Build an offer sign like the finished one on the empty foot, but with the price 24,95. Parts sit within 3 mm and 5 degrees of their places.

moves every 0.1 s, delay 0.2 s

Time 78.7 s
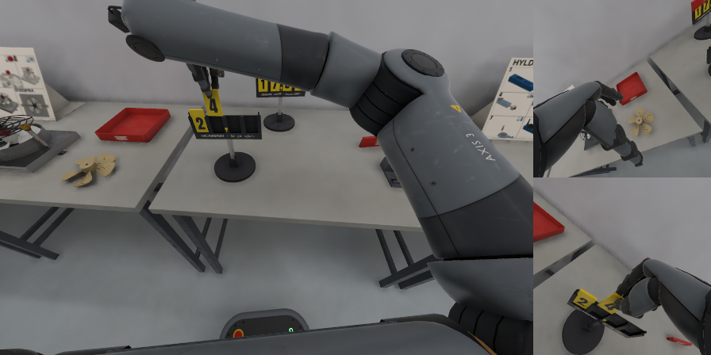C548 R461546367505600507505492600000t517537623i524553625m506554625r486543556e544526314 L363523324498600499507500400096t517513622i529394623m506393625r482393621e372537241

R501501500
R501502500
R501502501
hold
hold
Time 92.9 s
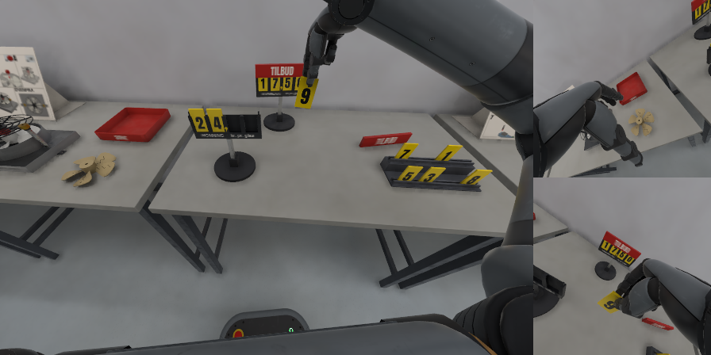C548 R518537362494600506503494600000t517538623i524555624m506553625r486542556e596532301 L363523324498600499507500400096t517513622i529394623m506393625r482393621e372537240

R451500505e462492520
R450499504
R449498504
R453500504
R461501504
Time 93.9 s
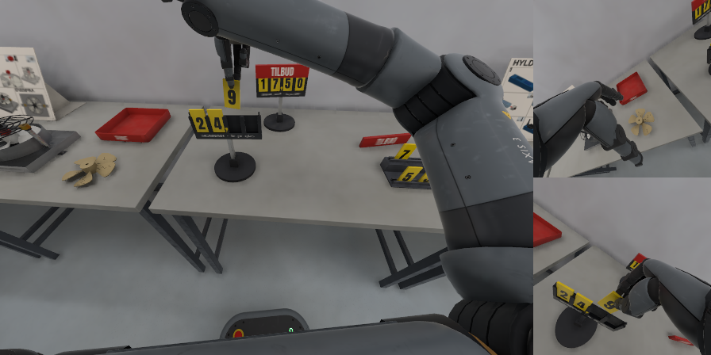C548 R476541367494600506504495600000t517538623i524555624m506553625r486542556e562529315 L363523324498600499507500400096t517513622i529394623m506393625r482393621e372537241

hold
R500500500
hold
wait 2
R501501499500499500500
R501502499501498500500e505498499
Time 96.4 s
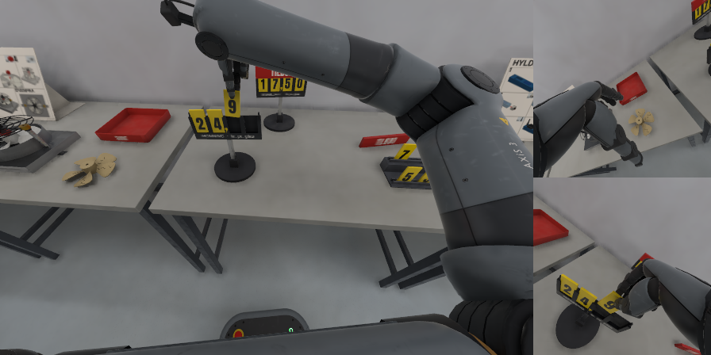C548 R476546366493600506497494600000t517538623i524555624m506553625r486542556e565531315 L363523324498600499507500400096t517513622i529394623m506393625r482393621e372537241

R499502500499500498500
R498503501499501497500
R497503500500500495500
R496503500500500494500
R496502500500500494500
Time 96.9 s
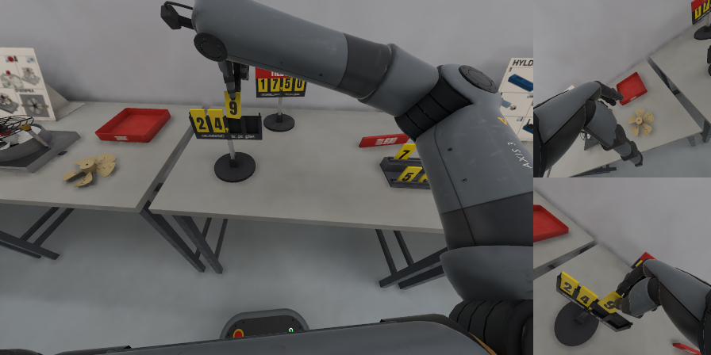C548 R476547366497600505497495600000t517538623i524555624m506553625r486542556e563530315 L363523324498600499507500400096t517513622i529394623m506393625r482393621e372537241

R497502499500500495500
R499501499t501514496
hold
hold
R500500500
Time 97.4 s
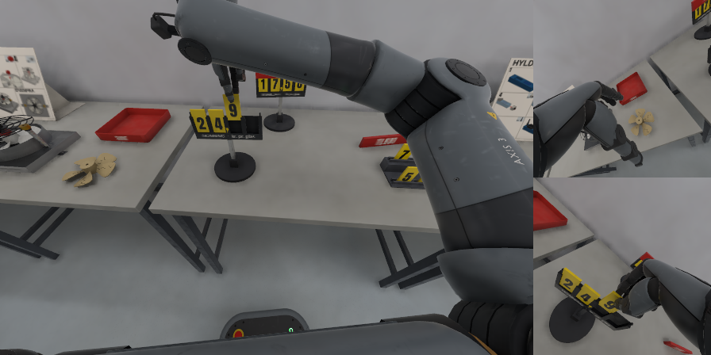C548 R475548366506600505496495600000t517538623i524555624m506553625r486542556e560529315 L363523324498600499507500400096t517513622i529394623m506393625r482393621e372537241

hold
R500502500
R500505500
R500508500
R500509501
R500510501
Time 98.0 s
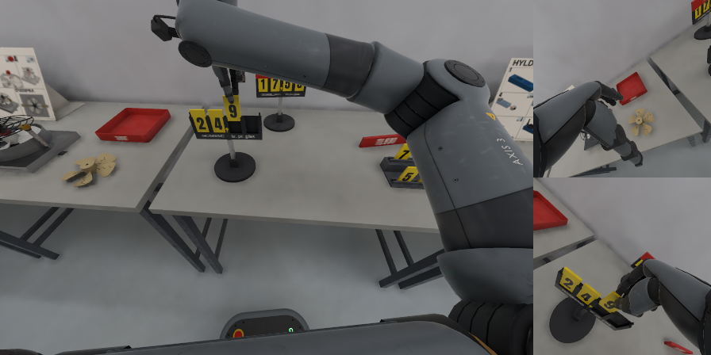C548 R475550366505600505496495600000t517538624i524555625m506553625r486542556e560530315 L363523324498600499507500400096t517513622i529394623m506393625r482393621e372537241

R500511501
R501511500
R501511500
R501509500
R500506500
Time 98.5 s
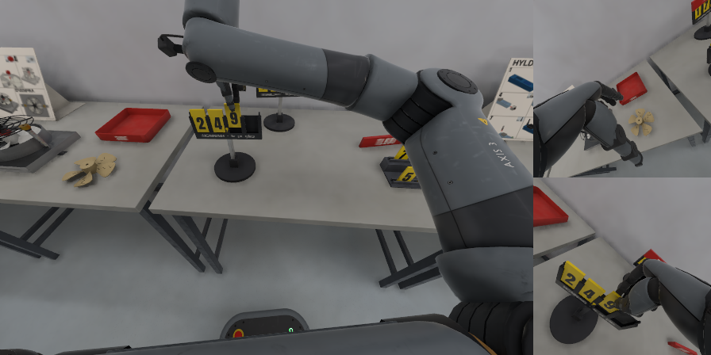C548 R475556366505600505496495600000t517538624i524555625m506553625r486542556e561533316 L363523324498600499507500400096t517513622i529394623m506393625r482393621e372537241

R500504499
R500503499
hold
hold
Rt501510496i500494497m500493496
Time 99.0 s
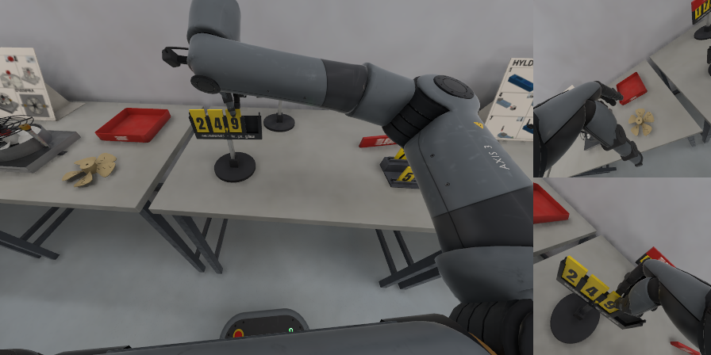C548 R475559366505600505496495600000t517538624i524555625m506553625r486542556e561535316 L363523324498600499507500400096t517513622i529394623m506393625r482393621e372537241

Rt500504499i500498499m500498499
Rt500499500i500501500m500501500
Rt500499500i500501500m500502500
Rt500498500i500502500m500502500
Rt500498500i500502500m500502500
Rt500495500i501506500m500507500r500499502
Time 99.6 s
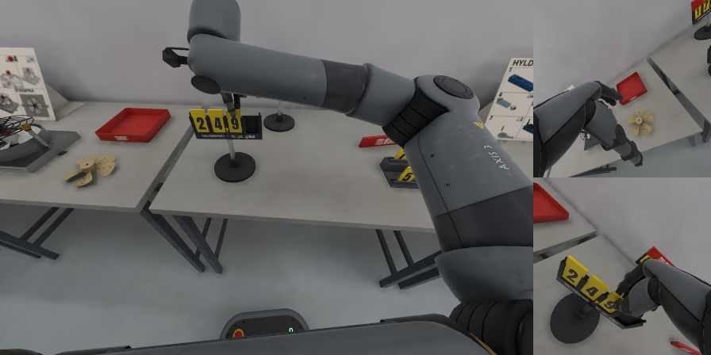C548 R475559366505600505496495600004t517536624i524556624m506555625r486542556e561534316 L363523324498600499507500400096t517513622i529394623m506393625r482393621e372537241

Rt500490500i501511500m500512500r500499505
Rt500492500i501509500r500499505
Rr500499506
Rr500499505
Rr500499504
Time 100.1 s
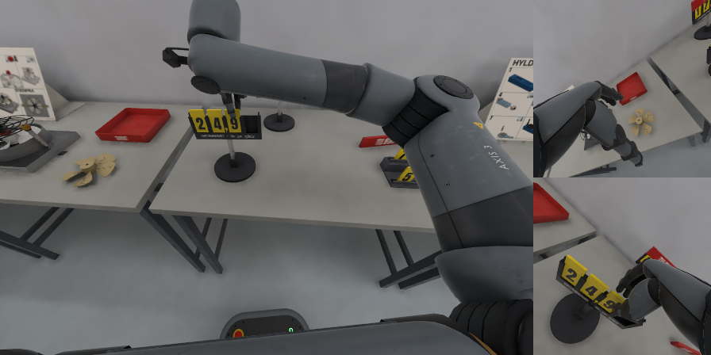C548 R475559366505600505496495600024t516527624i525567624m506567625r487541562e561535316 L363523324498600499507500400096t517513622i529394623m506393625r482393621e372537241

Rr500500503
hold
hold
R500495499
R500490499
R499484500
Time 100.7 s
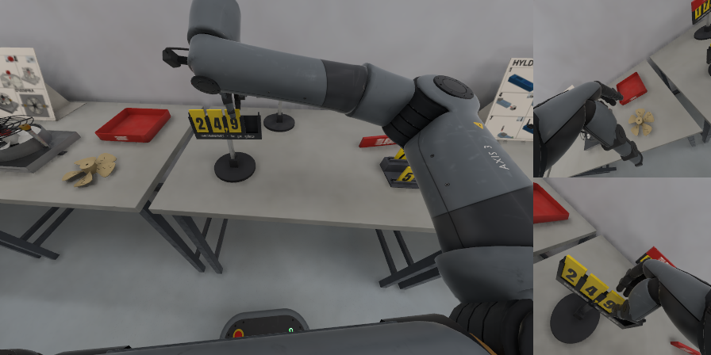C548 R475559366505600505496495600025t516526624i525567624m506568625r487540567e561534316 L363523324498600499507500400096t517513622i529394623m506393625r482393621e372537241

R500479500
R503474500499504501500e495484497
R508473501497507502500
R523481499498506502500
R539492497499503501500
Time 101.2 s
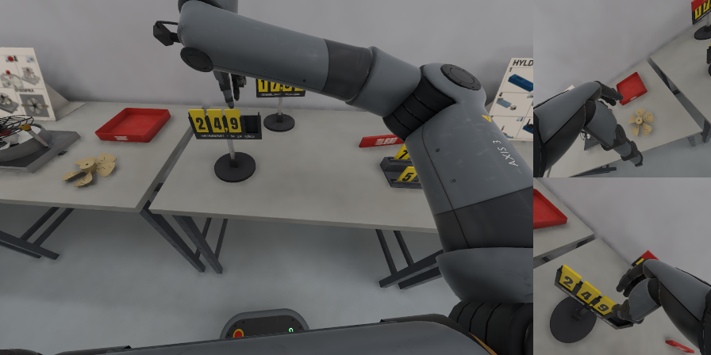C548 R476548366504600504500496600025t516526624i525567624m506568625r487540567e559528315 L363523324498600499507500400096t517513622i529394623m506393625r482393621e372537241

R550499496
R554502495
R552503494e546506484
R549503494499500500500
R550501495
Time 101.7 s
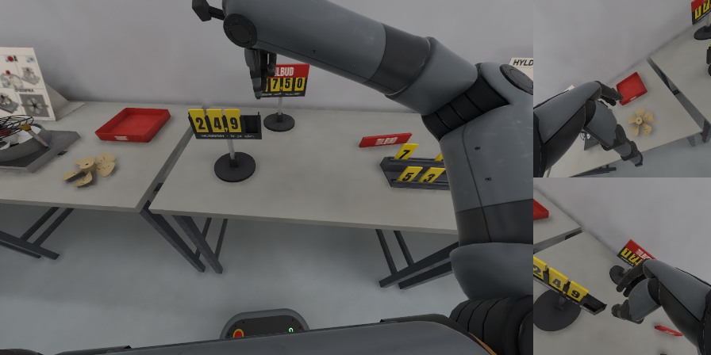C548 R499545364503600502504498600025t516526624i525567624m506568625r487540567e581531309 L363523324498600499507500400096t517513622i529394623m506393625r482393621e372537240

R552501495
R552503494e540502471
R552505493
R550507492
R548510491
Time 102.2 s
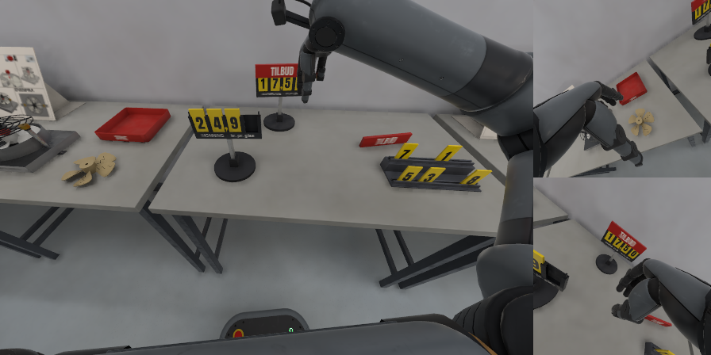C548 R527547361502600502504498600025t516526624i525567624m506568625r487540567e604534294 L363524324498600499508500400096t517513622i529394623m506393625r482393621e372538241

R547510492500501500500
R547511493
R548513492
R548514490
R548515490
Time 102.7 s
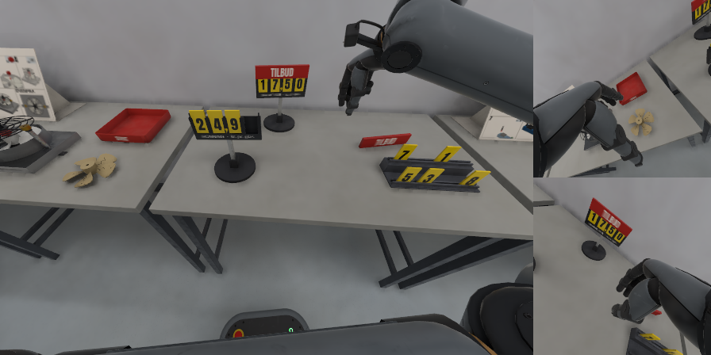C548 R554553357502600502505498600025t516526624i525567624m506568625r487540567e619532270 L363524324498600499507499400096t517513622i529394623m506393625r482393621e372538241

R547515490
R548515493500501500500e497480458
R549515495
R549515494500501500500
R549517491
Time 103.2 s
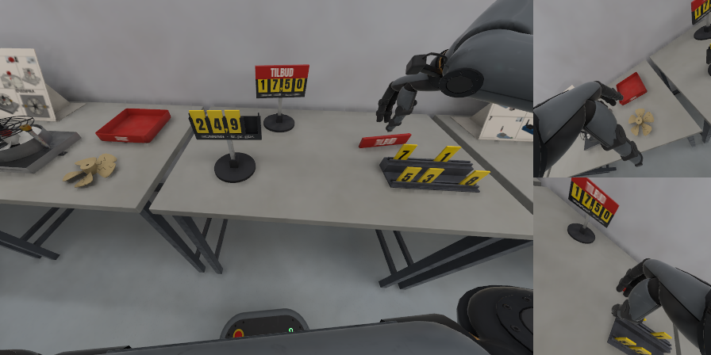C548 R580561352502600502506498600025t516526624i525567624m506568625r487540567e620520244 L363524324498600499507500400096t517513622i529394623m506393625r482393621e372538241

R546519491
R542524492
R532533495
R522540497
R514540499
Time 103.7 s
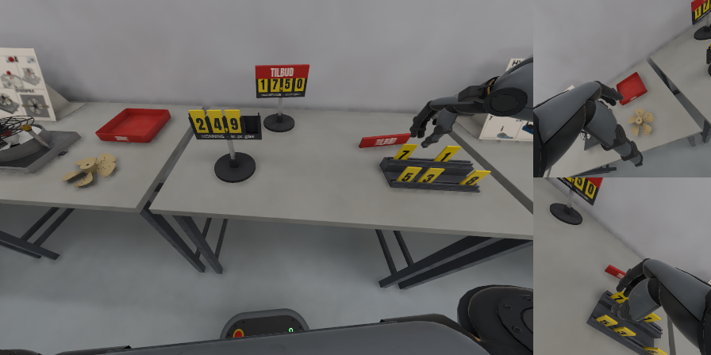C548 R605572348502600502506498600025t516526624i525567624m506568625r487540567e617516235 L363524324498600499507500400096t517513622i529394623m506393625r482393621e372538241

R508537501
R504530501
R502522500
R501514499
R500508499
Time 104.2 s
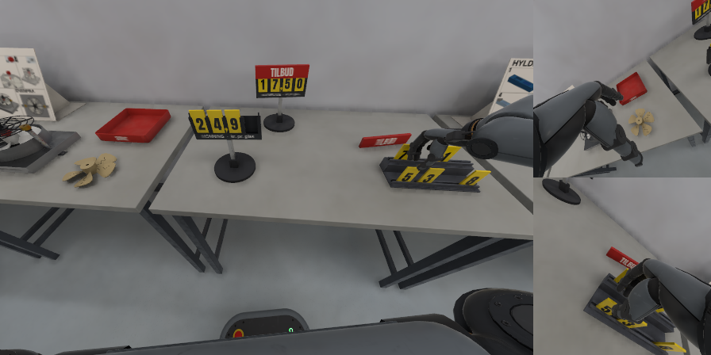C548 R611592348502600501506498600025t516526624i525567624m506568625r487540567e617517238 L363524324498600499507500400096t517513622i529394623m506393625r482393621e372538241

hold
hold
hold
Rt500506500i500496500m500494500
R500500500
Rt500506499i500496500m500494499
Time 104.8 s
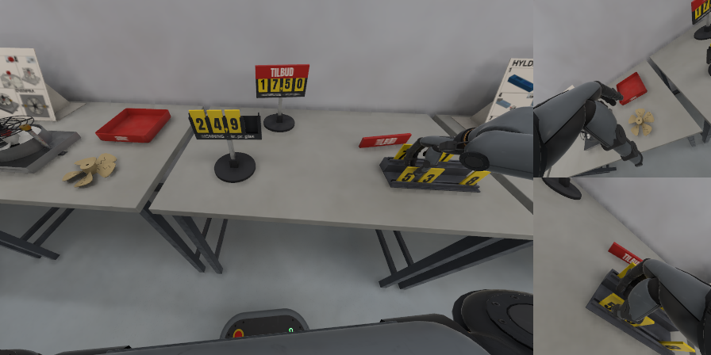C548 R611595347503600502506498600025t516526624i525567624m506568625r487540567e618517238 L363524324498600499507500400096t517513622i529394623m506393625r482393621e372538241

Rt500506499i500496500m500494499
Rt500505500i500496500m500494500
Ri500495500
Rt500503500i500495500m500495500
Rt500505500i500495500m500495500
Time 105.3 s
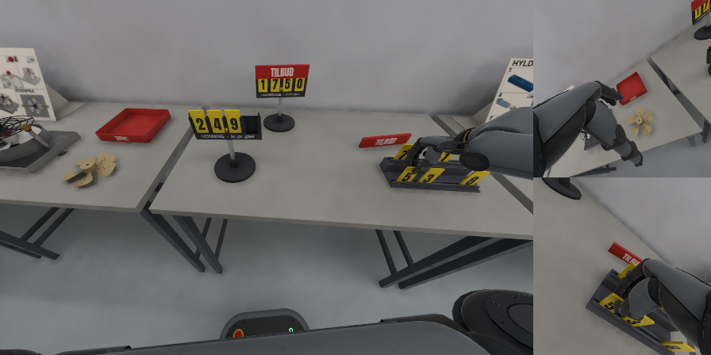C548 R611595347503600502506498600008t516535623i525561625m506558625r487540567e618517238 L363524324498600499507500400096t517513622i529394623m506393625r482393621e372538241

Ri500495500m500495500
Rt501500500i500495500m500500499
Rt501504498i500499499m500497498
Rt501511496i500497498m500495497r500500498
Rt502517494i500495497m500492497r500500497
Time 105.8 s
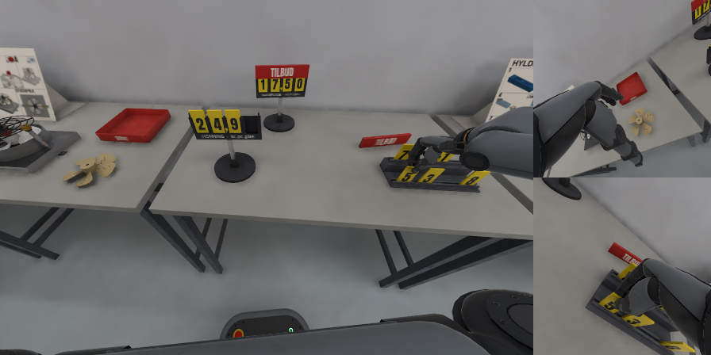C548 R611595347503600502506498600003t516536624i524555625m506555625r487540567e618517238 L363524324498600499507500400096t517513622i529394623m506393625r482393621e372538241

Rt502518494i499493497m500492496
Rt502516494m500491496r500500497
R500498500r500500497
R500496499
R500493499r500500497
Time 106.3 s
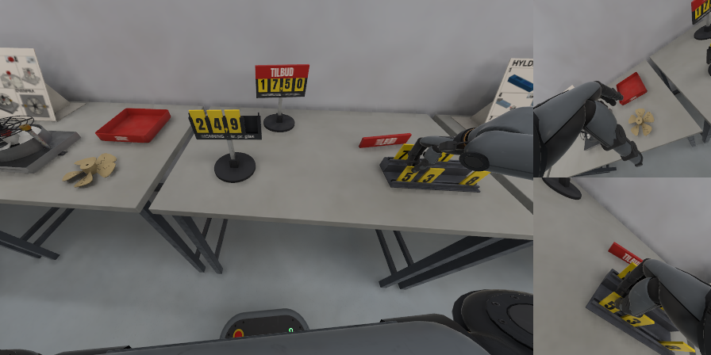C548 R611595347503600502506498600000t516538623i524555624m506554625r487541563e618517238 L363524324498600499507500400096t517513622i529394623m506393625r482393621e372538241

R500490499
R500486499
R500482499r500501497
R499477499
R499472500
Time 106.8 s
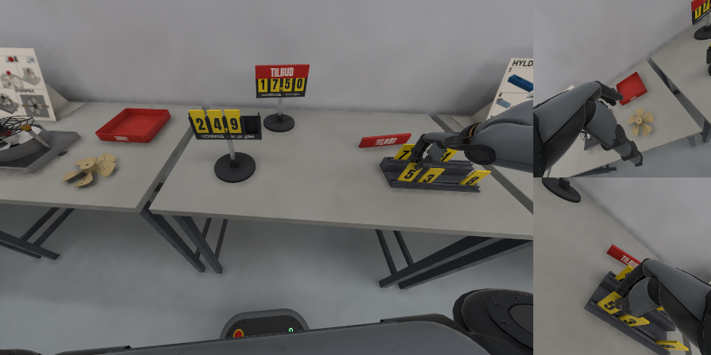C548 R611590347503600502506498600000t516538623i524555624m506554625r487541560e617516236 L363524324498600499507500400096t517513622i529394623m506393625r482393621e372538241

R498465501
R496460501r500501499
R488458502
R478459504
R468465507
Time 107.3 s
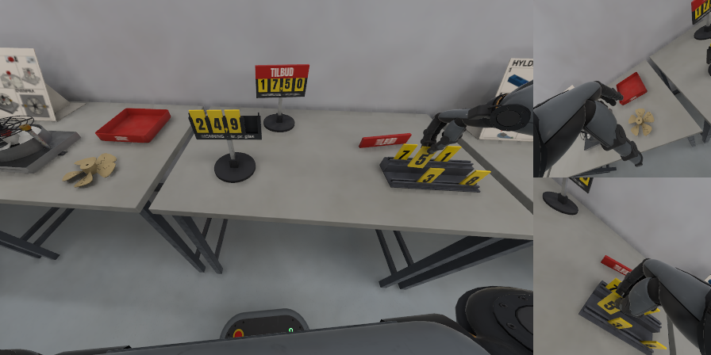C548 R609571347503600502506498600000t516538623i524555624m506554625r487542557e616515233 L363524324498600499507500400096t517513622i529394623m506393625r482393621e372538241

R460475509500500499500
R455483509
R455486508501499500500
R455486507501499500500
R455485507
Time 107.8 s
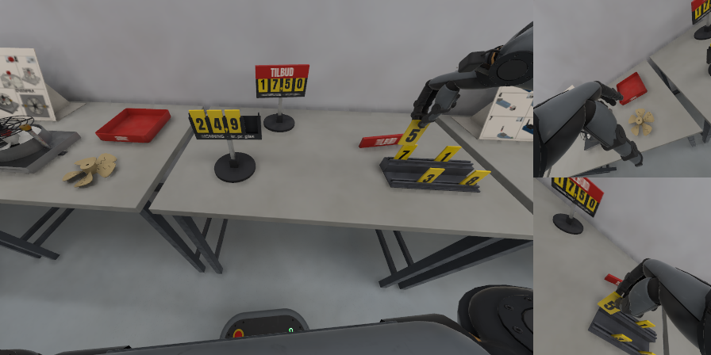C548 R589556351504600502506498600000t516538623i524555624m506554625r486542556e619519243 L363524324498600499507500400096t517513622i529394623m506393625r482393621e372538241

R455485508501499499500
R455486508
R454486508
R453485509500499500500
R453485508e480510550
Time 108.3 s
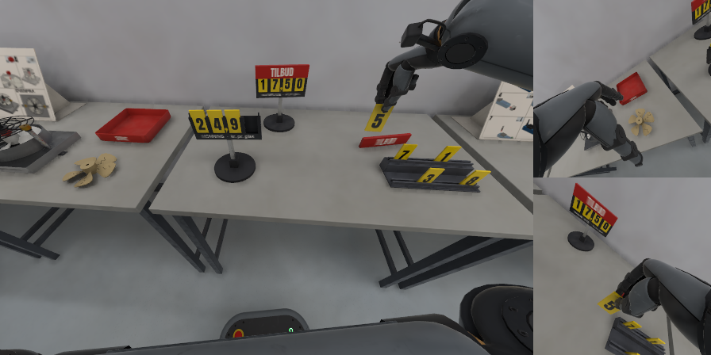C548 R564548355505600504505496600000t516538623i524555624m506554625r486542556e619530267 L363524324498600499507500400096t517513622i529394623m506393625r482393621e372538241

R452486507501499499500
R451488507
R450491506501499500500
R450492506
R451492506
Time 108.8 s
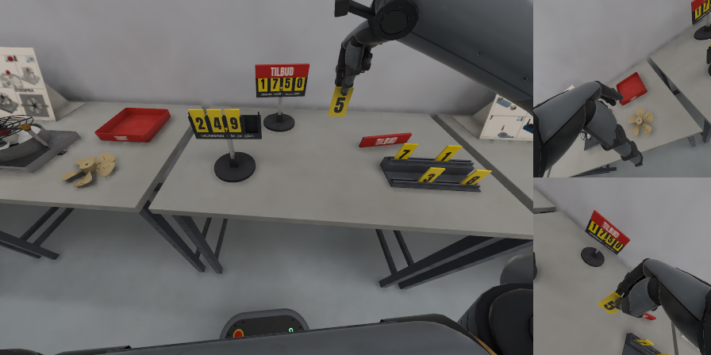C548 R538540360506600505504495600000t516538623i524555624m506554625r486542556e605533293 L363523324498600499507500400096t517513622i529394623m506393625r482393621e372537241

R451493506
R451497507e462492524
R450500507
R451501504
R456501503
